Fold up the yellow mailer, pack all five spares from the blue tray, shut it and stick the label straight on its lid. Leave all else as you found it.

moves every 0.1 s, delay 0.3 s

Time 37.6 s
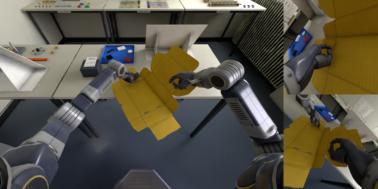C552 R543609341494600503468495595000t533578595i529610621m506540564r490538559l478538554e605603272 L479649387497600492466492406000t532422595i529390621m506460564r490463558l478463555e429602301 E500552

R497519482493505497500e508478506
R500516484494505497500e506481505
R501513487495504497500e505485504
R501509490497503498500e503488503
R501506493498502498500e502492503
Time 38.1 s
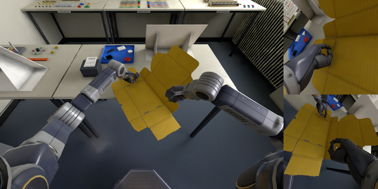C552 R538622329501599487478512597000t533578595i529610621m506540564r490538559l478538554e612589276 L479649387497600492466492406000t532422595i529390621m506460564r490463558l478463555e429602301 E500552

hold
hold
hold
R504515502
R509530504 L500502499
R511534505 Li500502501
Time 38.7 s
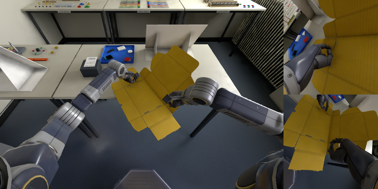C552 R539626325503598483483517597000t533578595i529610621m506540564r490538559l478538554e613583277 L479649387497600492466492406000t532422595i529390621m506460564r490463558l478463555e429602301 E500552

R512531507e502510486
R514524510e504505488
R517515514501500501500e503501491
R521507522502500501500
R525503529502501500500
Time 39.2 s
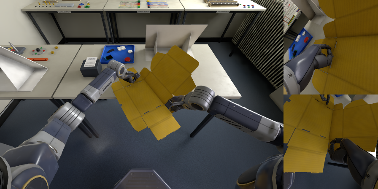C552 R543640328503598483483518597000t533578595i529610621m506540564r490538559l478538554e614589271 L479649388497600492466492406000t532422595i529391621m506460564r490463558l478463555e429602302 E500552

R526501533502501500500i499500500
R525501535502501500500 L499502498
R522501537503501500500i499500501e497495512
R519500538503501500500e495494517 Li500502501
R517500539502501500500i499501500e493495519
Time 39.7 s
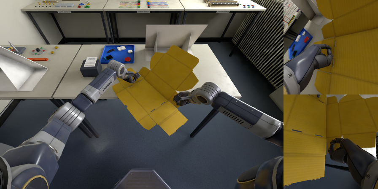C552 R554645340502599485483516597000t533578595i529609621m506540564r490538559l478538554e615588268 L479650388497600492466492406000t532422595i529390621m506460564r490463558l478463555e429602302 E500552

R515501539502501500500e490497521
R511501540503501500500i500501499e487497524
R508500542503501500500e484497527
R506500542502501500500e481497528
R504500541502501500500e478497528
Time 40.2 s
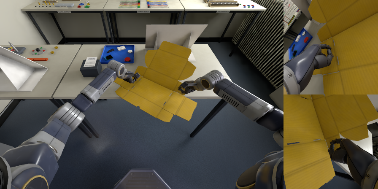C552 R566645361502599488484512598000t533578595i528610622m506540564r490538559l478538554e612585277 L479649387497600493466492406000t532422595i529389621m506460564r490463558l478463555e429602301 E500552

R501500539503501500500e476497528 Li499503501
R498500537503501500500
R497500536503501500500
R496501534 Li499503501
R497501521
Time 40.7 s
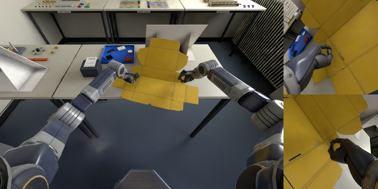C552 R570646387501600492486508599000t533578595i529610621m506540564r490538559l478538554e602584292 L479650387497600492466492406000t532422595i530389621m506460564r490463558l478463555e429602301 E500552

Ri500500501 Li498503501
hold
hold
R497490489500500500500i500502499 L499492497i498504501
R491480479501497500500i499501499 L497482494i499504501
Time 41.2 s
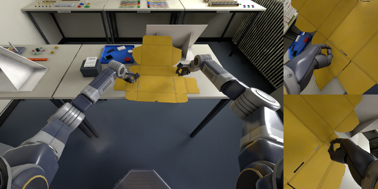C552 R568646401500600494486506599000t533578595i529610621m506540564r490538559l478538554e590583302 L480650387498600493466492406000t532422595i529390621m506460564r490463558l478463555e429602301 E500552

R476476477502490501500i500500499e518494489 L496477491i500501500e491494501
R460477479503483501500i500499500e508495496 L494478488i501498499
R449478482503478502500e500498501 L492480487i501497499
R445479484503476502500e494501505 L491482487
R445480484504475502500e491501507 L491483487
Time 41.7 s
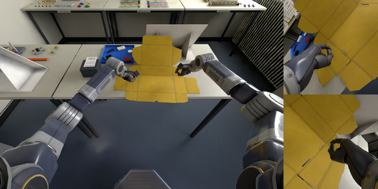C552 R563640394500600497479503598000t533578595i529611621m506540564r490538559l478538554e597581297 L478644385497600492466491406000t532422595i528393622m506460564r490463558l478463555e426601301 E500552

R446480484504475503500e488501509 L492482486
R446480483503476503500e485500511 L492481485
R449480484503478502500e483499512 L493483486
R469487490503486502500e488500509 L495490492
R490496497 L498497497
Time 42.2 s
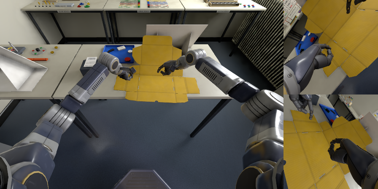C552 R535628386497600503439495579000t533578595i529610621m506540564r490538559l478538554e595581298 L474634378497600492466491406000t532422595i528390621m506460564r490463558l478463555e420601298 E500552

hold
R502500499
hold
hold
hold
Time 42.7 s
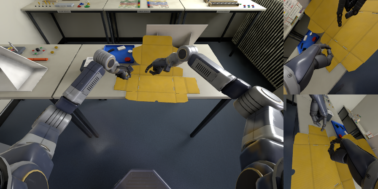C552 R520623382493600506424491564000t533578595i529610621m506540564r490538559l478538554e591581302 L472629375497600491466491406000t532422595i528390621m506460564r490463558l478463555e418601297 E500552

R500499498
R501500498
L500499499
hold
hold
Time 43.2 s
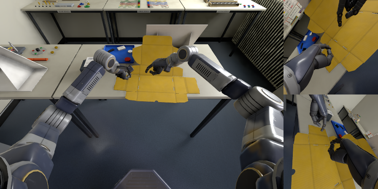C552 R520623382493600506424491564000t533578595i529610621m506540564r490538559l478538554e592581301 L472629375497600491466491406000t532422595i528390621m506460564r490463558l478463555e418601297 E500552

L499499499501500500500
L498496500503501499500e495498499
L494492501506502499500e487495497
L490488500509503499500e479492493
L488487498511504498500e472490489
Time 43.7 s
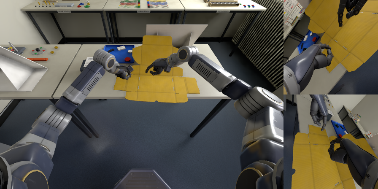C552 R521623382493600506424491564000t533578595i529610621m506540564r490538559l478538554e592581301 L472629375497600492466491406000t532422595i528390621m506460564r490463558l478463555e418601297 E500552

L488488493512506497500e467489484
L488491486512507497500e464488479
L490494479510507497500e464486475
L492499474507507496500e467486473
R500499499 L494502471505507495500e471487472
